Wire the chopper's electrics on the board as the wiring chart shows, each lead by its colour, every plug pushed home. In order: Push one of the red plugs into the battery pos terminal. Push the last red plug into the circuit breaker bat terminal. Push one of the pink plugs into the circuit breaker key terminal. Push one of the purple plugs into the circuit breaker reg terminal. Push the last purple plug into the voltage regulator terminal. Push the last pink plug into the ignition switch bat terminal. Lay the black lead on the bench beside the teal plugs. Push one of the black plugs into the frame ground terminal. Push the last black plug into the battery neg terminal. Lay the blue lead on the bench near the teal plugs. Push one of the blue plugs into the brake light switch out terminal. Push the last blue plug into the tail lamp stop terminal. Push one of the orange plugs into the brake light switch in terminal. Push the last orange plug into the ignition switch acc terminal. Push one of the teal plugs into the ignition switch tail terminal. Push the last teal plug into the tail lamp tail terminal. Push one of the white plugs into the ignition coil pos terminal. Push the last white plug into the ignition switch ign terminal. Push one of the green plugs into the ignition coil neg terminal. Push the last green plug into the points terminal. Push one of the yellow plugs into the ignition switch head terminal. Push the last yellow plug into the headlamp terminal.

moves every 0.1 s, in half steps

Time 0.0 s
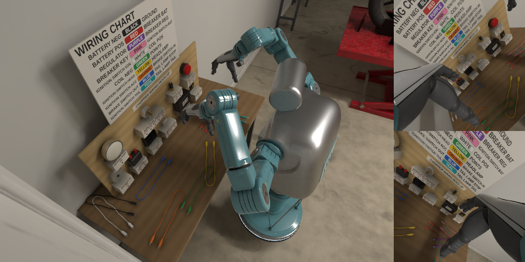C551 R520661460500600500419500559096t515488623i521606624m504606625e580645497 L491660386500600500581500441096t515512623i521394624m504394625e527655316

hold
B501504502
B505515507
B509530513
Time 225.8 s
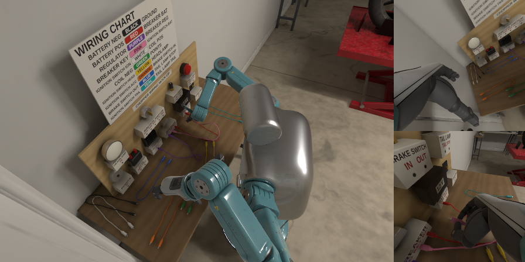C551 R472746471441580513555527579001t518535606i518557608m506545565e520681500 L476660318500600500597500476096t515512623i521394624m504394625e537654267

R460462447478494510500
R459462444478494510500
R454462441476494509500
R454462441476494509500e485484479
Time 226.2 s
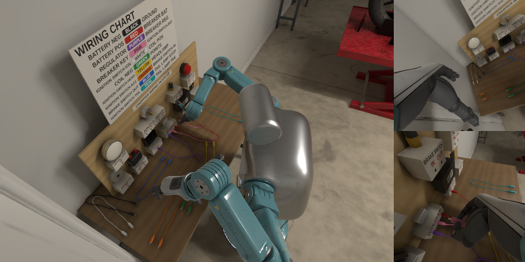C551 R462737457436576496549545575001t518535606i518557608m506545565e518679497 L476660318500600500597500476096t515512623i521394624m504394625e537654267

R452460442476494509500t500504498i501496498
R449458445476494509500i501497498
R448462447473494509500
R448470447472494511500i500496497
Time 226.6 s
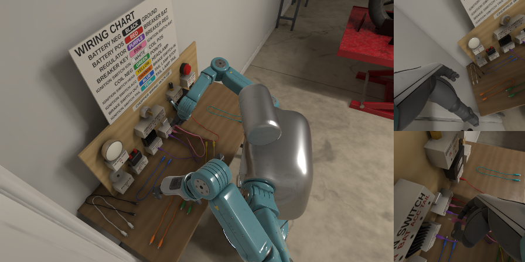C551 R451728445432570480542561567001t518535606i519558608m506545565e514677492 L476660318500600500597500476096t515512623i521394624m504394625e537654267

R447476457478496510500t501505498i501495497m500500499e482514484
R447482472484496507500t501506497i501494497
R452490489t500505498i501495498m500500498
R464496501t500506497i501494497
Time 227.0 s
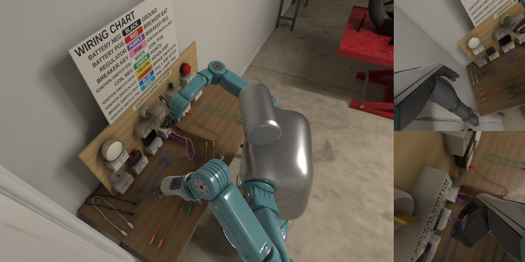C551 R440724438430564470538570560001t518535606i518558608m506545564e511679489 L476660318500600500597500476096t515512623i521394624m504394625e537654267

R481500504t500505498i501495498
R493500503t500503498i501497498
Rm500500501
Rm500500502
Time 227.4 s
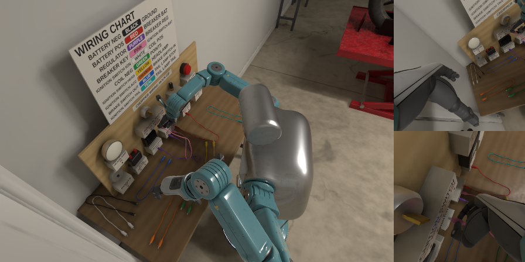C551 R438724438429564469538570560001t518535606i519558608m506545563e510679488 L476660318500600500597500476096t515512623i521394624m504394625e537654267

hold
hold
hold
hold
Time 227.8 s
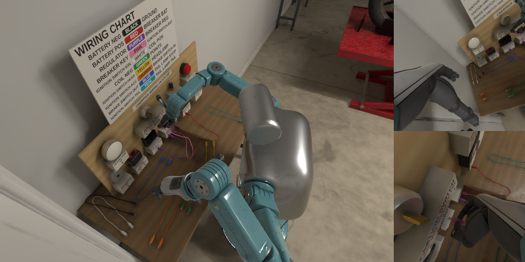C551 R438724438429564470538570560001t518535606i519558608m506545565e510679488 L476660318500600500597500476096t515512623i521394624m504394625e537654267

hold
hold
hold
R497500501499502502500t500504498i500496498
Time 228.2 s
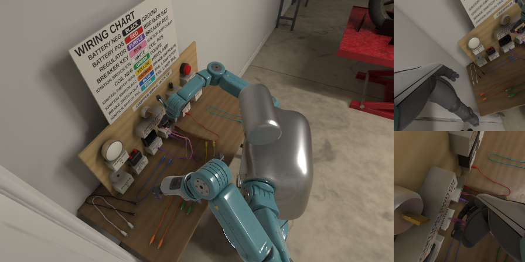C551 R438724438429564470538570560001t518535606i519558608m506545565e510679488 L476660318500600500597500476096t515512623i521394624m504394625e537654267

R494498501501504503500t500505498i500495498m500500499
R493498503501506503500
R492498505
R492500505502504501500m500500499
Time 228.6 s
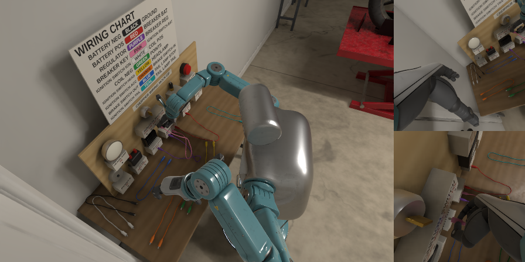C551 R436724439427563472538571559001t518535606i518558608m506545564e510679487 L476660318500600500597500476096t515512623i521394624m504394625e537654267

R493500503503504502500
R492500502501504503500
R492498502
R491498504500500500500
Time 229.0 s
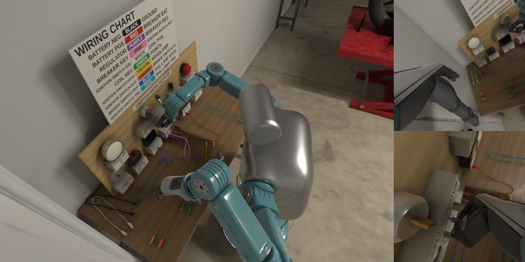C551 R434724440426562474539571559001t518535606i518558608m506545563e509679486 L476660318500600500597500476096t515512623i521394624m504394625e537654267

R491498504
hold
Rt501505498i501494497
Rt501506497i501493496
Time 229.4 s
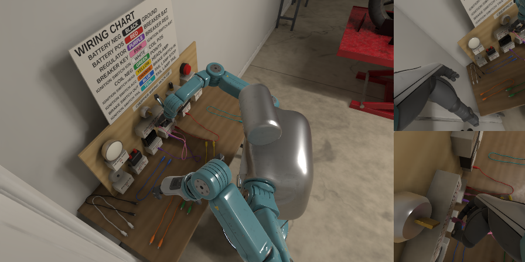C551 R434723440426562474539571559001t517535606i518558608m506545563e509679486 L476660318500600500597500476096t515512623i521394624m504394625e537654267

Rt502507497i502492496
Rt502510495i502490494
R493500503t503517491i504484490m500500501
R492500505t503520488i504481486
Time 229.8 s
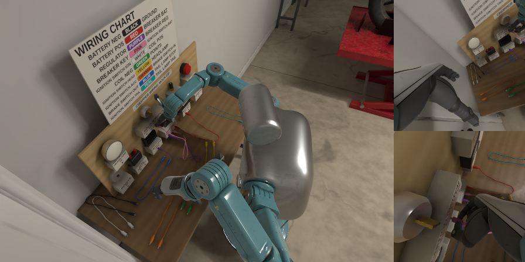C551 R434723440426562474539571559001t517535606i518558608m506545563e509679486 L476660318500600500597500476096t515512623i521394624m504394625e537654267

R490500505m500501500
R489500507t503520487m500500499
R486500508i504480486m500500499
R485500509
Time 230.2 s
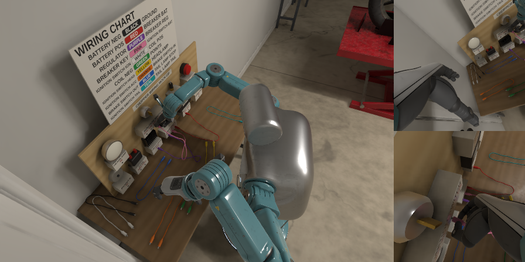C551 R433723440426562474539571559000t517536606i518558608m506545563e508679485 L476660318500600500597500476096t515512623i521394624m504394625e537654267

R483500513
R481500512
hold
hold
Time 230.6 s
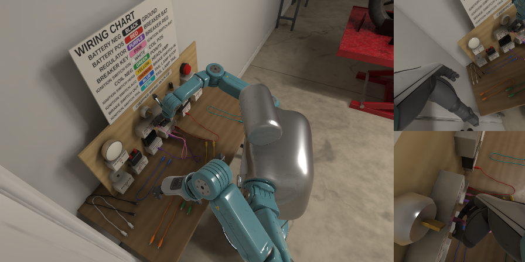C551 R432723441426562474539571559000t516537605i519558609m506545563e508680485 L476660318500600500597500476096t515512623i521394624m504394625e537654267

hold
hold
R491498506t505518490i504481486
R497498505t504515493i503483489
R501498503t504513494i503485490
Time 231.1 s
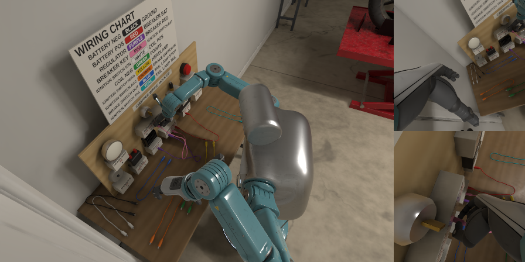C551 R432723441426562474539571559000t516536606i518558609m506545563e508679485 L476660318500600500597500476096t515512623i521394624m504394625e537654267

R503498499t504511494i503487491
Rt504510495i502488492
Rt503509496i502490494
Rt502505498i501493496
Rt502503499i501495497
R502500501
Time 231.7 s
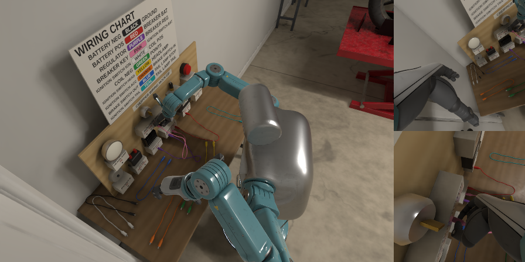C551 R432723441426562474539571559001t518536606i518558608m506545563e508679486 L476660318500600500597500476096t515512623i521394624m504394625e537654267

R503500499
R504502498
hold
R502500497
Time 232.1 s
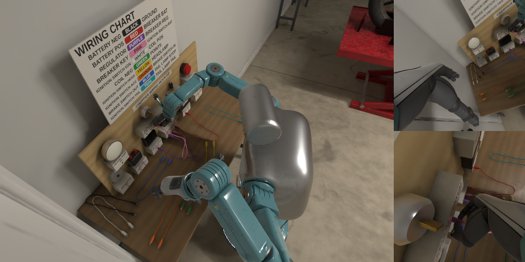C551 R432723441426562474539571559001t519535607i518557608m506545563e509679486 L476660318500600500597500476096t515512623i521394624m504394625e537654267

Rt500505498i501494497
R501500498t500506497i501493496
Rt500505498i501495497
Rt500502499i500498499
Rt500499500i500501500
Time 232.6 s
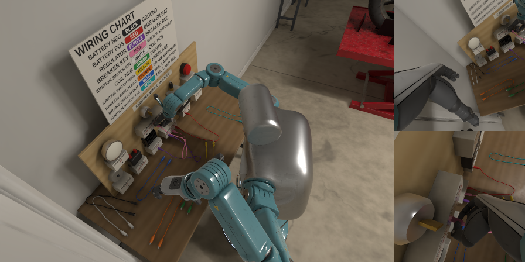C551 R433723441426562474539571559001t519535607i518558608m506545563e508679486 L476660318500600500597500476096t515512623i521394624m504394625e537654267

Rt500498500i500502500
Rt500497500i500502500
Rt500497500i500502500
Rt500495500i499506500m500500502
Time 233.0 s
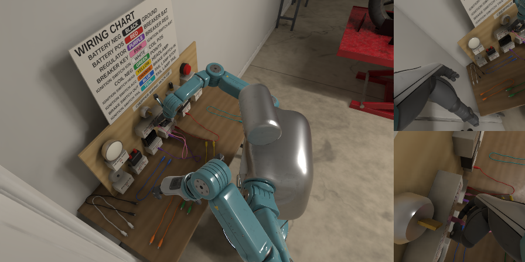C551 R433723440426562474539571559006t519532607i518561608m506545563e508679486 L476660318500600500597500476096t515512623i521394624m504394625e537654267

Rt499497500m500499506
Rt499498500m500498507
Rm500499507
R502498501i500500499m500500505
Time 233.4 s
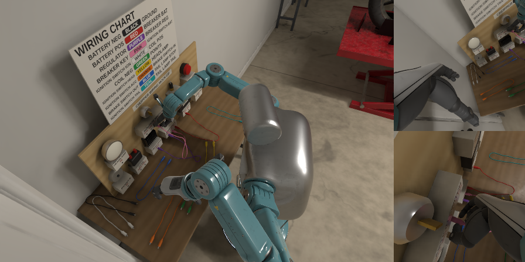C551 R433723441426562474539571559010t518529607i517565608m506543571e508679486 L476660318500600500597500476096t515512623i521394624m504394625e537654267

R511492502m500501504
R524484503
R540478508501504498500m500500501
R553476514503510499500
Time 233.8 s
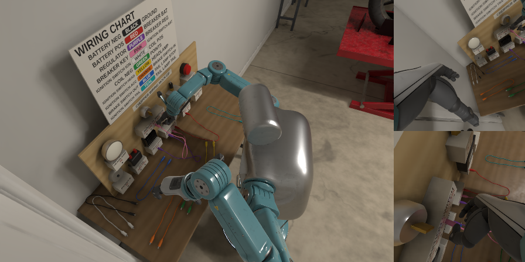C551 R439720442426562476540570558010t518529607i517565607m506544574e511678488 L476660318500600500597500476096t515512623i521394624m504394625e537654267

R563480520504518498500
R568486523508526495500
R570488524509532494500
R570488524509534494500
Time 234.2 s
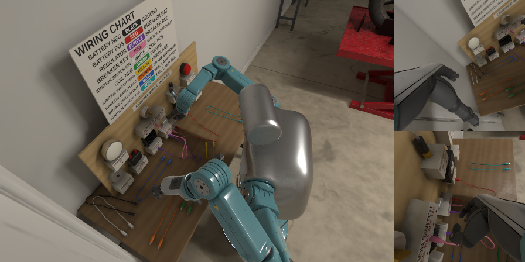C551 R453716447424565494553567553010t518529607i517565607m506543574e515674492 L476660318500600500597500476096t515512623i521394624m504394625e537654267

R569486526508534495500e518470504
R566488527508532495500e526454500
R562492529509532494500e530444497
R560494533509534494500e528454496
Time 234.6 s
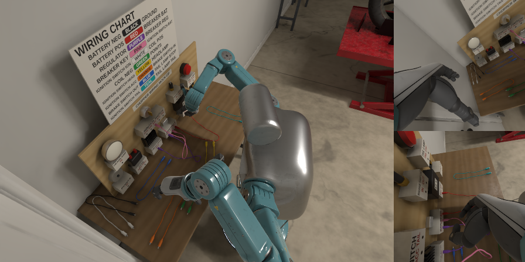C551 R467714454427567515566562543010t518529607i517565607m506543574e521665493 L476660318500600500597500476096t515512623i521394624m504394625e536654267

R558490536509534494500e530456497
R557494538509534494500e533456497
R552496537509532494500e533458497
R552502537507532493500
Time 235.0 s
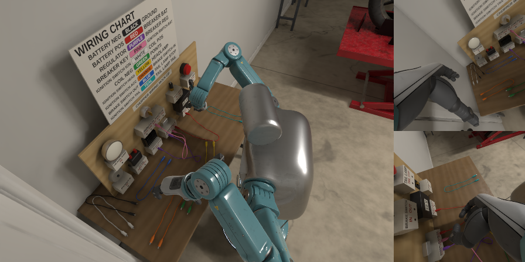C551 R479713463436568536577557529010t518529607i517565607m506543574e527656492 L476660318500600500597500476096t515512623i521394624m504394625e537654266

R546510536504534493500
R540520534503534492500
R538532533501534491500
R538544533500532493500
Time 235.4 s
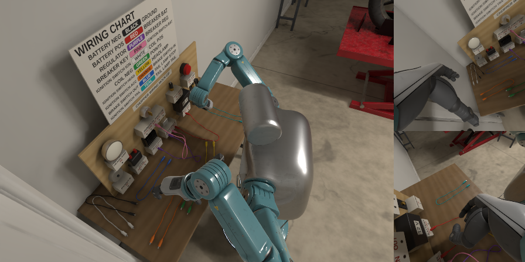C551 R489718471450570551584553510010t518529607i517565607m506543574e530658495 L476660318500600500597500476096t515512623i521394624m504394625e537654266

R537554532500532493500
R537560532500534493500e503524518
R537558532500534493500
R535554531500532493500
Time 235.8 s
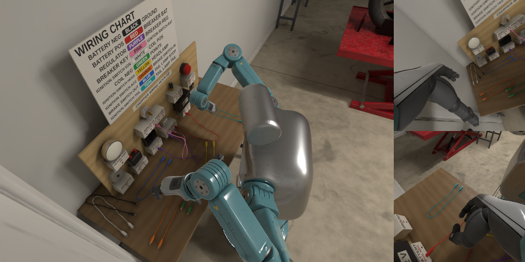C551 R497731478467572561587549489010t518529607i517565607m506543574e531663500 L476660318500600500597500476096t515512623i521394624m504394625e536654267

R535546531500532493500
R538538530500532493500
R539534529497534493500e523534531
R539532529494534494500
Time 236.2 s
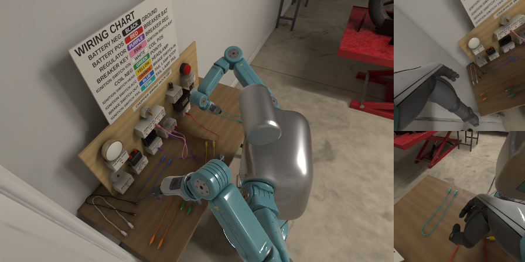C551 R506739485487574566584544467010t518529607i517565607m506543574e534670505 L476660318500600500597500476096t515512623i521394624m504394625e536654267

R538528530494532494500
R537526528496532495500
R540528527496532495500
R542528526496532495500
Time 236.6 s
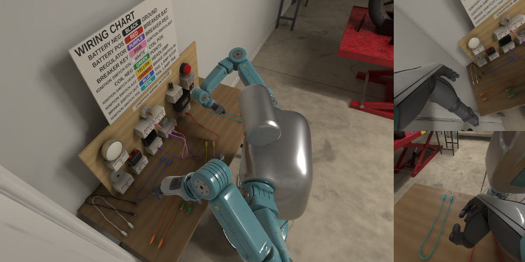C551 R515745491505577564575539447010t518529607i517565607m506543574e541676512 L476660318500600500597500476096t515512623i521394624m504394625e536654267

R542526526494534494500
R542522526494534494500
R541520528496532495500e554540527
R541520528496532495500
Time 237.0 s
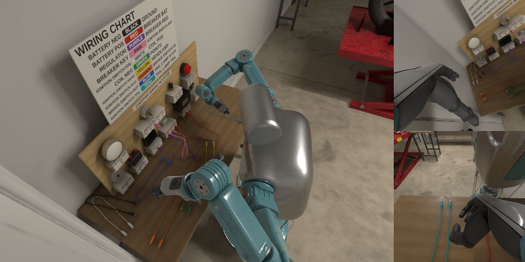C551 R525750496523578558561534429010t518529607i517565607m506543574e552683517 L476660318500600500597500476096t515512623i521394624m504394625e537654267

R543520529496532495500
R543520529496532495500
R544516527494532494500e564540511
R545514526494532494500
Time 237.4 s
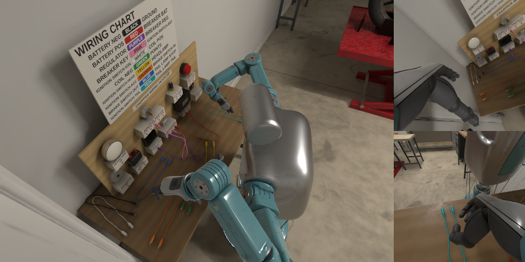C551 R535754502539579547543529415010t518529607i517565607m506543574e564691520 L476660318500600500597500476096t515512623i521394624m504394625e537654266

R542512524496530495500
R537508523498526496500
R530506516498520496500
R520504510499514497500
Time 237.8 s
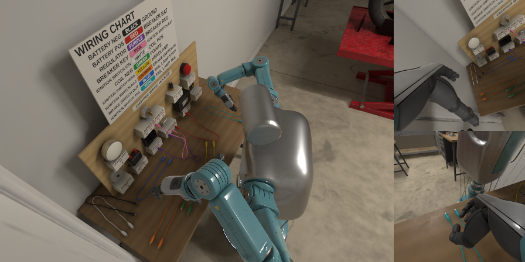C551 R542755506548579537528526408010t518529607i517565607m506543574e575697520 L476660318500600500597500476096t515512623i521394624m504394625e537654267

R510502504498508499500
hold
hold
hold
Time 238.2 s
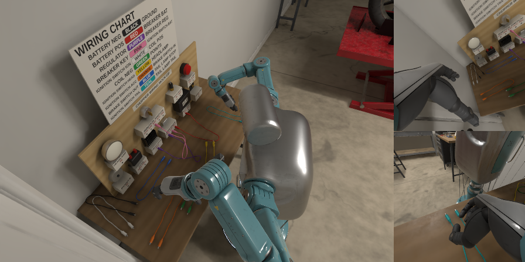C551 R543756506549579535526525407010t518529607i517565607m506543574e577698520 L476660318500600500597500476096t515512623i521394624m504394625e537654267

B500498495
B499491482
B497482464
R502504504500500500500 B495474449
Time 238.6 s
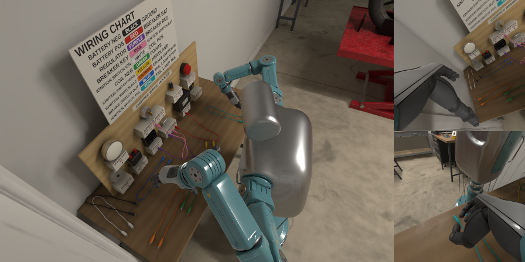C551 R554755513552579532519526405010t518529607i517565607m506543574e586697524 L473660331500600500595500469096t515512623i521394624m504394625e532654272

B494470441
B494470441
B495473448
B497480462
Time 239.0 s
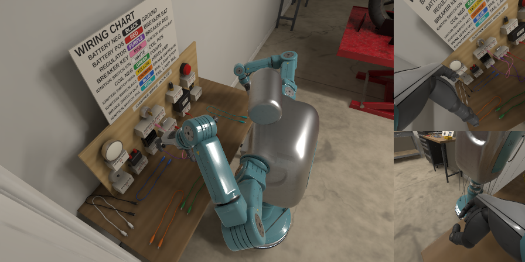C551 R580756525556579524505526403010t518529607i517565607m506543574e617698531 L472660358500600500589500454096t515512623i521394624m504394625e520654293

R498498499 B499490480
hold
hold
hold
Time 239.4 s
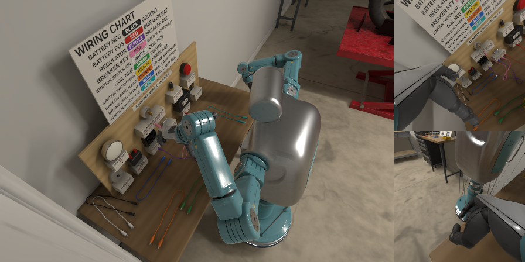C551 R586755527557579522501526403010t518529607i517565607m506543574e623697532 L472660363500600500587500451096t515512623i521394624m504394625e517654298

hold
hold
hold
hold
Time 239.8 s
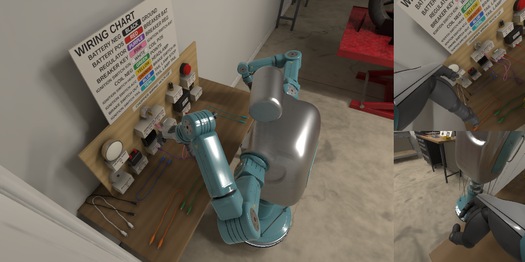C551 R586756527557579522501526403010t518529607i517565607m506543574e622697532 L472660364500600500587500451096t515512623i521394624m504394625e517654298

hold
hold
Li499500500m500508500
Li497500500m500530494
Li495500500m501552474
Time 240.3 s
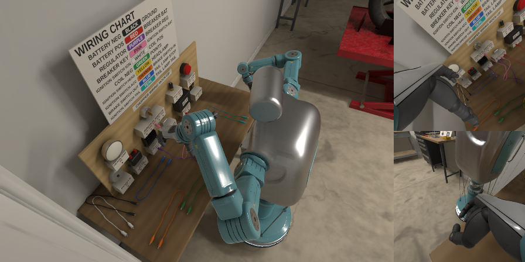C551 R586756527557579522501526403010t518529607i517565607m506543574e622697532 L472660364500600500587500451096t515512623i520394624m504407624e517654298

Li495500500m502550454
Lm501528458
hold
hold
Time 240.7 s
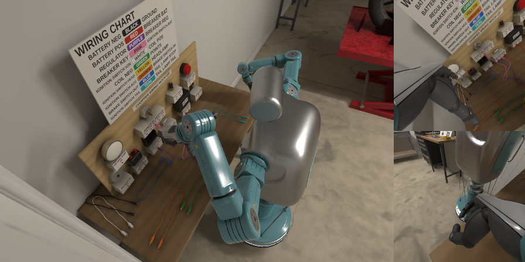C551 R586756527557579522501526403010t518529607i517565607m506543574e622697532 L472660364500600500587500451072t515512623i515395624m506456576e517654298

hold
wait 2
L493502496
L482504487502498501500
L470508477505496503500
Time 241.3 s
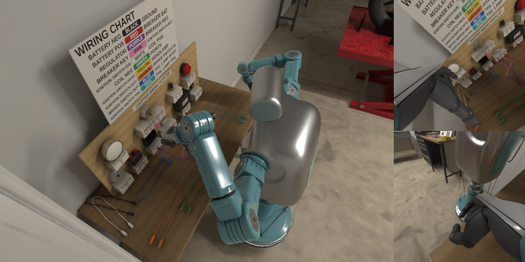C551 R586756527557579522501526403010t518529607i517565607m506543574e622697532 L471660363500600500588500452072t515512623i515395624m506456575e517655297

L456512465507494504500
L442520457508492503500e467550482
L430532449508490503500
L419544445508488503500
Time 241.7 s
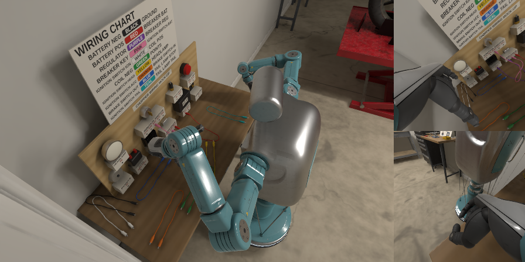C551 R586756527557579522501526403010t518529607i517565607m506543574e622698532 L459665354498600506590505457072t515512623i515395624m506456575e511665294

L414556442508486503500
L410572444506484501500e449592492
L405588448506484499500
L404604457505486496500
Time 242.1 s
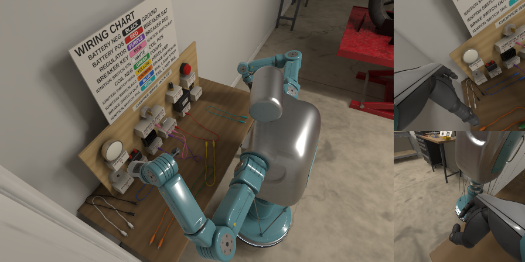C551 R586756527557579522501526403010t518529607i517565607m506543574e622698532 L440679342497599512594507467072t515512623i515395624m506456575e500684292

L409616469501486494500
L415628485498488492500e450606530
L425636500495490490500e452608543
L433636517492492490500e455604554
